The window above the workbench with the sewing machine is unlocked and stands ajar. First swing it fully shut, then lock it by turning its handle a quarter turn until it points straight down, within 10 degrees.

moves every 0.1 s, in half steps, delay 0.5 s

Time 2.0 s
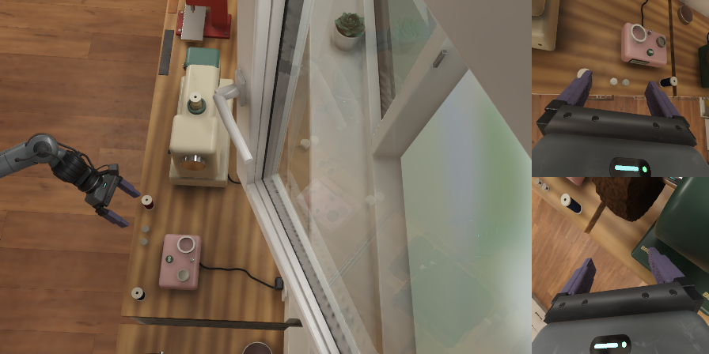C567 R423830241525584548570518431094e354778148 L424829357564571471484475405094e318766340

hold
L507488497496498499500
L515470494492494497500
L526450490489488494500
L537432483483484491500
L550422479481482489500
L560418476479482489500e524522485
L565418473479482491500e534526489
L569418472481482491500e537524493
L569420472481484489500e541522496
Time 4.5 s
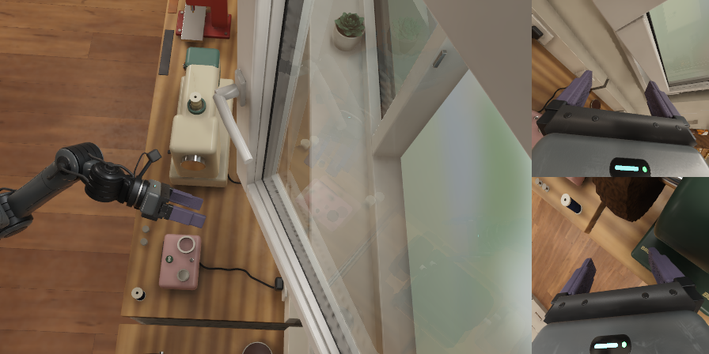C567 R423830241526584548570518431094e354778148 L482752331593531482514422438094e361781337

L516396484484480488500e591472485
L512394490484478488500e594466477
L507392493482476487500e597460458
L500392498484476488500e597454443
L493392505484476488500e588448448
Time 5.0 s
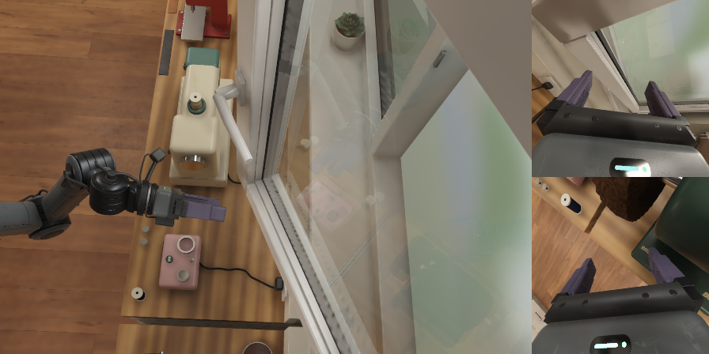C567 R423830241526584548570518431094e354778148 L493725325598521495516411457094e385779335

L490392513484476488500e577440471
L485394518482478487500e570432490
L481394519482478487500
L477400519484480488500
L475410521486482488500
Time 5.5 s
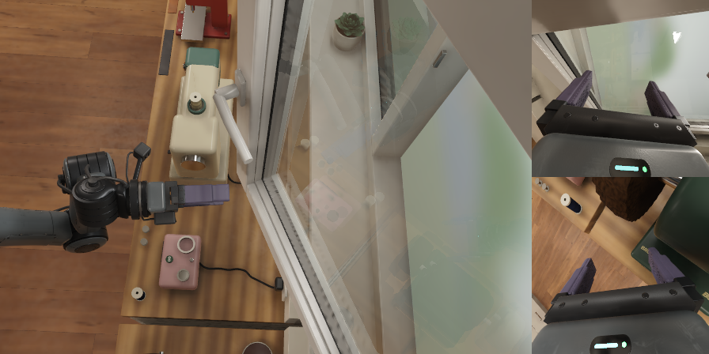C567 R423830241526584548570518431094e354778148 L495695323599510514513404475094e412768325

L477426517489486490500
L484446512493490493500
L491468507495494495500
L495484505
L498494502500498500500
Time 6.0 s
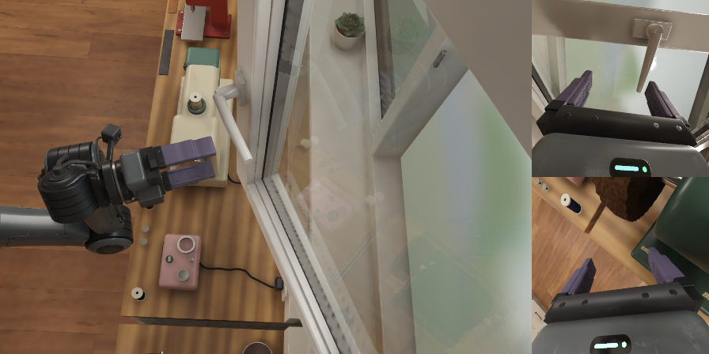C567 R423830241526584548570518431094e354778148 L490667327595503533505400494094e431749321

hold
hold
L504500499500500498460
L515502496500500500460
L529504494500500500460
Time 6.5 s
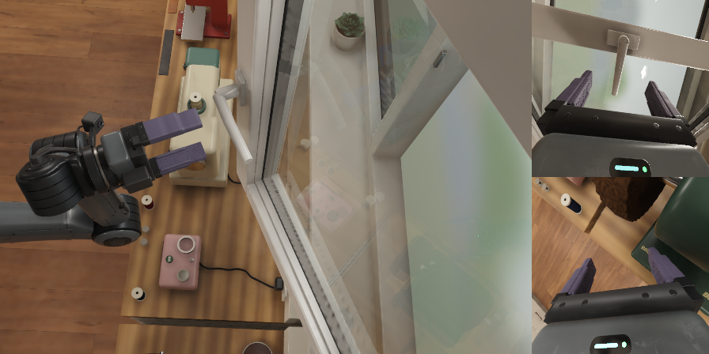C567 R423830241525584548570518431094e354778148 L486656330592500539500400500094e438738322

L544504492
L553504494
L555502498500502500460
L550502505500502500464
L537502507
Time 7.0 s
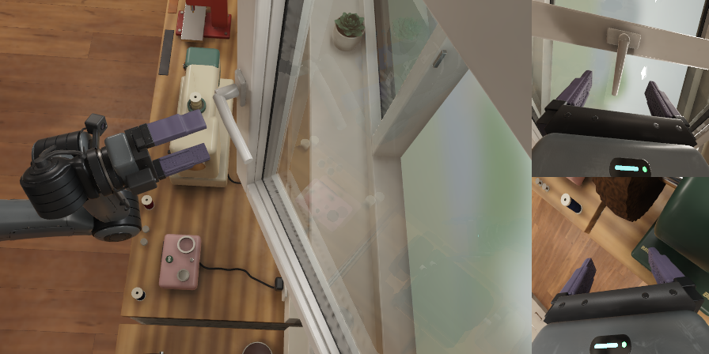C567 R423830241525584548570518431094e354778148 L489656329592500540500400500094e437738324

L527500508
L514500504
L504500503
hold
L500500500500500500465
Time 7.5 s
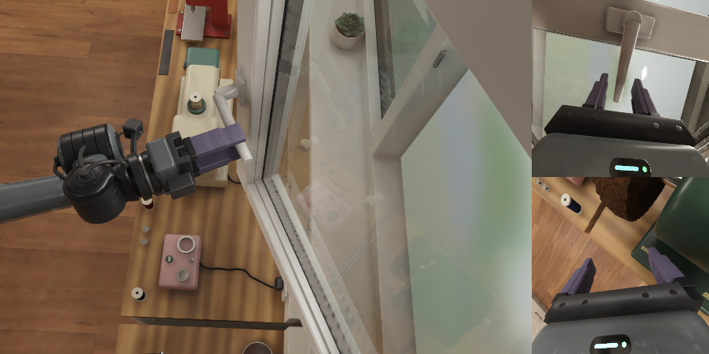C567 R423830241525584548570518431094e354778148 L503657329592500540500400500036e435731341

hold
hold
hold
hold
hold
hold
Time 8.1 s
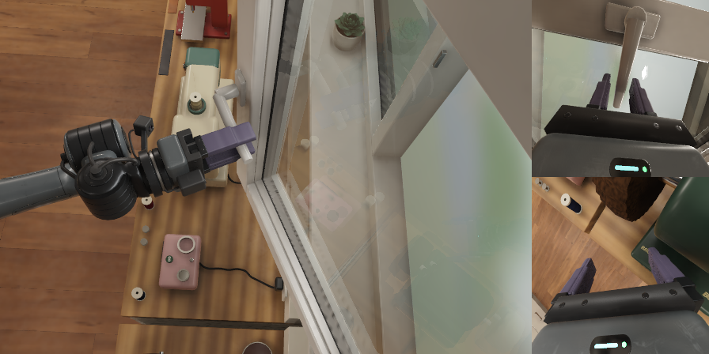C567 R423830241525584548570518431094e354778148 L505657330592500539500400500035e434729346

hold
L517500507500504500500
L536500515500508500500
L555500522500512502500
L565500526500514502500
L579500528500516502500
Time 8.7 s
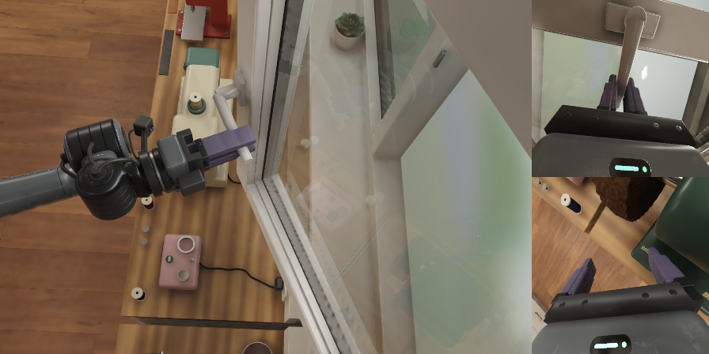C567 R423830241525584548570518431094e354778148 L505657330592500539500400500017e434729346

L591502529500518502500
L597500528500520500500
L598500524500520500500
L596502520500518500500
L593502516500518500500
